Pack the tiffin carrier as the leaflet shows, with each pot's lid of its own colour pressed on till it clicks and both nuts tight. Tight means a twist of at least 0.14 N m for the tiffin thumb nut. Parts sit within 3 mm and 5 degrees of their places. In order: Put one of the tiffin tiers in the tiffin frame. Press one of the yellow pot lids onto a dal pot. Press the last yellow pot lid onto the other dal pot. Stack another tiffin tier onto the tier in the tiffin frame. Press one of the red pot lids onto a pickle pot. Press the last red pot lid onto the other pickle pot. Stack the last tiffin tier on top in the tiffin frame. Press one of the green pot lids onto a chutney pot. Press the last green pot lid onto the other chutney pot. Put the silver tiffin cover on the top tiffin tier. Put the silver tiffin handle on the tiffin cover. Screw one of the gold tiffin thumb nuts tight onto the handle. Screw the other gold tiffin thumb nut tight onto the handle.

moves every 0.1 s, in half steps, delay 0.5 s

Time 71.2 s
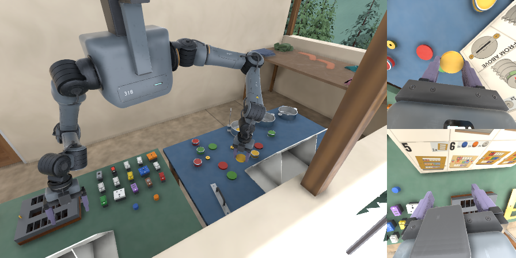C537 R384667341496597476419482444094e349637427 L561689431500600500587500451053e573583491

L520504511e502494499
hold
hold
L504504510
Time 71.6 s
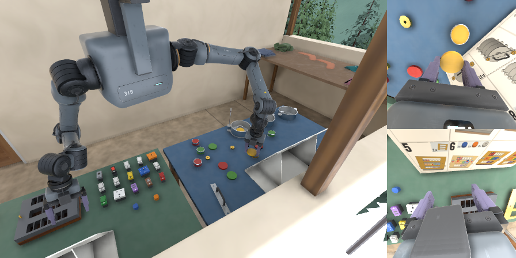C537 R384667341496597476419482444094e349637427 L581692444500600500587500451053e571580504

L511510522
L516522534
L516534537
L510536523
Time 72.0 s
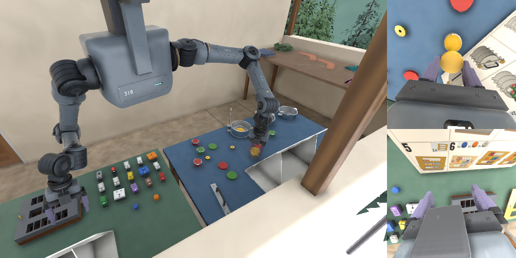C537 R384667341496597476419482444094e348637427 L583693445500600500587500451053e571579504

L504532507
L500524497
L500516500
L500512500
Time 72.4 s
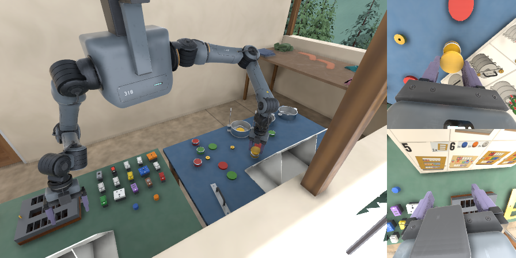C537 R384667341496597476419482444094e348637427 L586696451500600500587500451053e571579506

L500512500
hold
L499506498
L499506498502500499500
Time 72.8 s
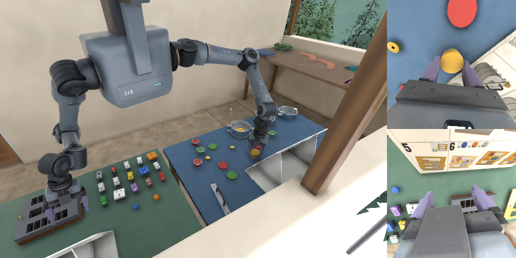C537 R384667341496597476419482444094e348637427 L587703453500600500587500451053e571582504

hold
L499502498
L499488498
L498470501
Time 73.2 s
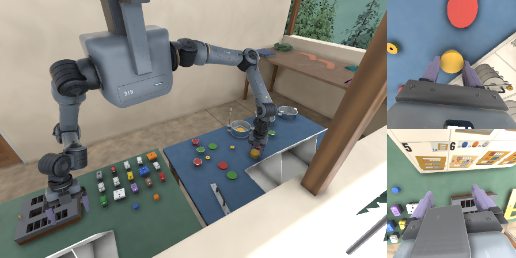C537 R384667341496597476419482444094e348637427 L587704453500600500587500451053e570583504

L501454510
L497450521500498500500
L489454549501494502500
L485460574501492502500
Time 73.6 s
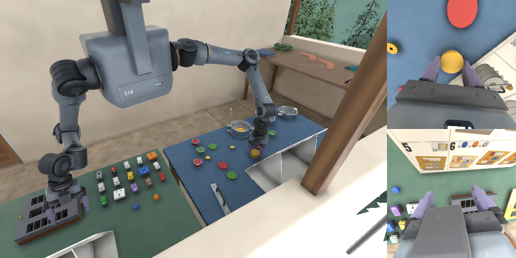C537 R384668341496597476419482444094e348637427 L587703453500600500587500451053e571583504

L482464587500490500500
L482468589500490500500
L483472591498488501500
L483474591498488501500
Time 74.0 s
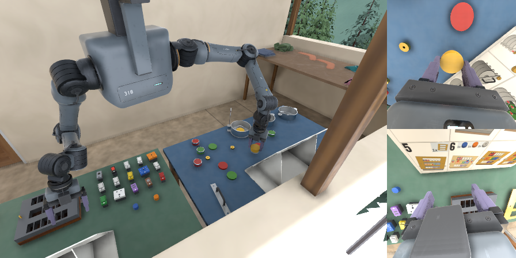C537 R384667341496597476419482444094e348637427 L586694456501600500588500452053e570578510

L485480595500488500500e451468566
L486486594500488500500e449470557
L489496594500490500500e452474549
L494506597500490500500
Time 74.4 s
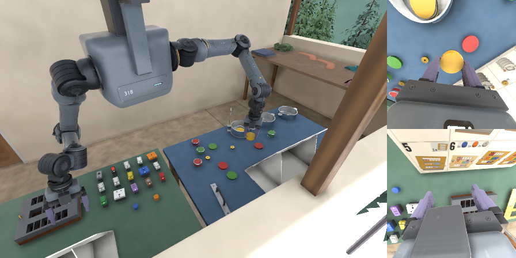C537 R384667341496597476419482444094e349637427 L582685478500600500592500460053e560567530

L499514591500490500500
L501520584500492500500
L503516561500494500500
L503510540
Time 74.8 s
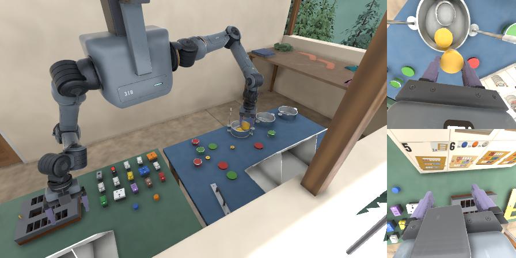C537 R384667341496597476419482444094e348637427 L579682499500600500595500468053e549560543

L502506517
L501502504
hold
hold
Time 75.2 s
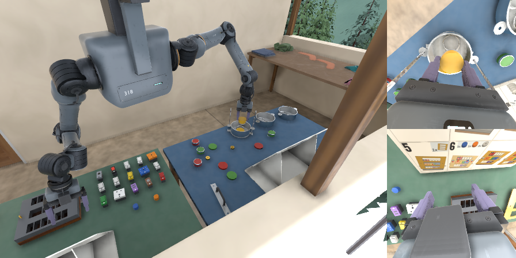C537 R384667341496597476419482444094e349637427 L579685516500600500597500474053e545557547

L500512500
L499528498
L499544498
L500554500
L501546502
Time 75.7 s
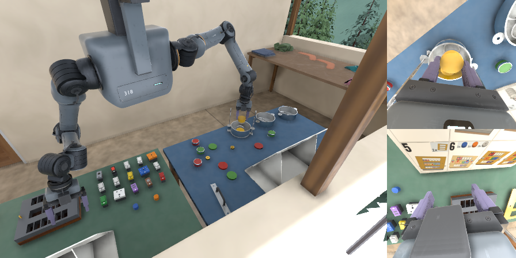C537 R384667341496597476419482444094e349637427 L579687519500600500597500475053e544557548

L500532500
L500520500
L500514500
L500508500
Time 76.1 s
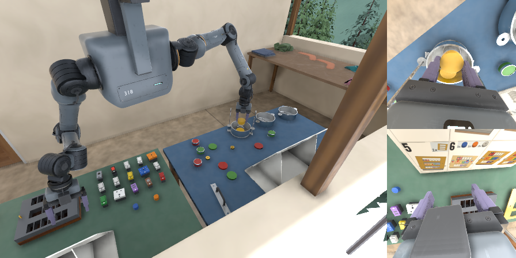C537 R384667341496597476419482444094e349637427 L579693519500600500597500475053e548559545

hold
hold
hold
L500500500500498500515
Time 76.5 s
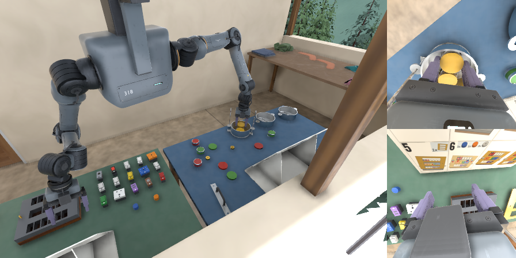C537 R384667341496597476419482444094e349637427 L579701519500600500597500475053e553564540

L500500500500498500506
hold
hold
hold
hold
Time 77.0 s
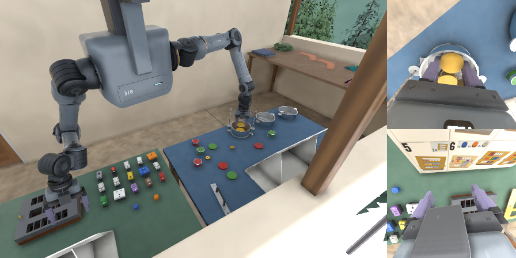C537 R384667341496597476419482444094e349637427 L579702519500600500597500475053e553564540

hold
hold
L500480500
L501460502e471482530
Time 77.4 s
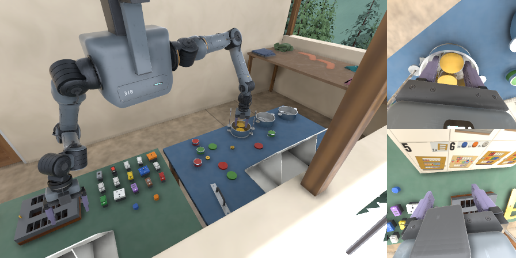C537 R384667341496597476419482444094e349637427 L579702519500600500597500475059e553564540

L504444505
L511438506
L526448517
L543460529501502502475
L560460538
L569452543500500500500
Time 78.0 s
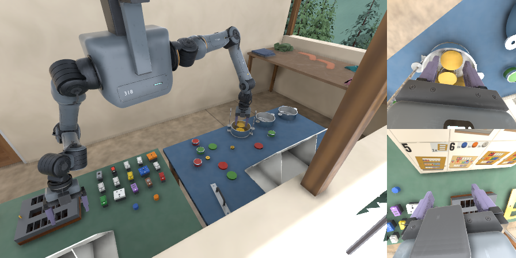C537 R384667341496597476419482444094e349637427 L579696520500600500597500475059e548561545

L570446545
L565448542
L549462529
L530476516
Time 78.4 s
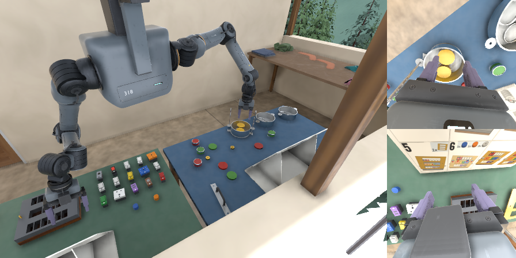C537 R384667341496597476419482444094e349637427 L585685523500600500597500475059e545557547

L512490508
hold
hold
L500500500
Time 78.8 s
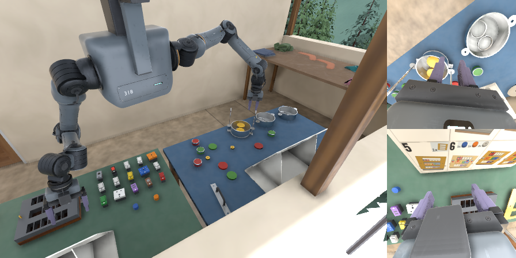C537 R384667341496597476419482444094e349637427 L601673534500600500597500475034e545555546

B500501500
B501508500
B503521500
B505535500
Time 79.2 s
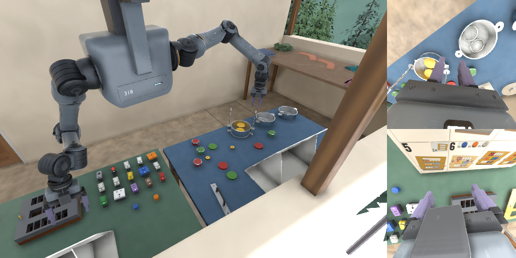C537 R384667341496597476419482444094e349637427 L604671535500600500597500475034e546555546

B506546501
B507553501
B508556501
B508556501
B507551501
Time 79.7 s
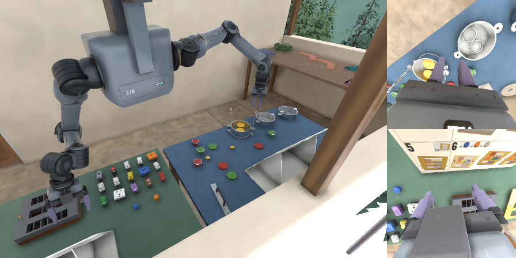C537 R388667343496597476419482444094e356637431 L609671537500600500597500475034e553555550

B505541500
B504529500
B502515500
hold
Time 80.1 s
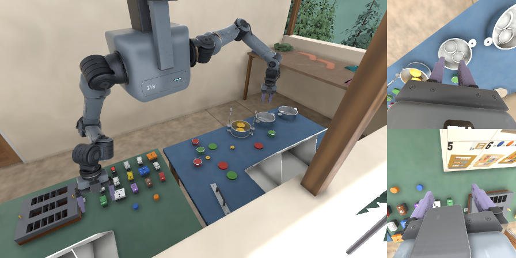C537 R411667355496597476419482444094e378637442 L630671550500600500597500475034e575555562

hold
hold
hold
hold
